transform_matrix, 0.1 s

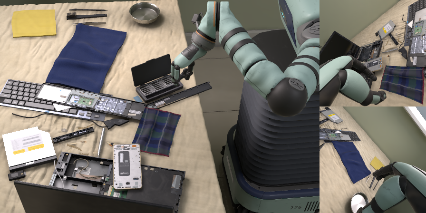R 467 -145 291, 0 0 -100, 100 0 0, 81, tips 13 -10 103, 18 89 104, 3 90 105. L 516 259 178, 0 0 -100, -84 -54 0, 15, tips 13 -20 104, 13 -58 105, 5 -36 62. Camera 725 1306 1171, -10 -69 -72, -99 11 3
right matrix: 0.000 1.000 -0.002 0.467 1.000 0.000 -0.002 -0.145 -0.002 -0.002 -1.000 0.291; gripper: 0.081; thumb: 0.013 -0.010 0.103; index: 0.018 0.089 0.104; middle: 0.003 0.090 0.105
left matrix: 0.538 -0.843 -0.002 0.516 -0.843 -0.538 0.003 0.259 -0.003 0.000 -1.000 0.178; gripper: 0.015; thumb: 0.013 -0.020 0.104; index: 0.013 -0.058 0.105; middle: 0.005 -0.036 0.062

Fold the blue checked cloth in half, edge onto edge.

right matrix: -0.001 1.000 -0.001 0.467 1.000 0.001 -0.001 -0.144 -0.001 -0.001 -1.000 0.291
left matrix: 0.657 -0.754 -0.003 0.526 -0.754 -0.657 0.002 0.251 -0.004 0.001 -1.000 0.153; gripper: 0.007; thumb: 0.013 -0.021 0.104; index: 0.013 -0.056 0.105; middle: 0.005 -0.037 0.062
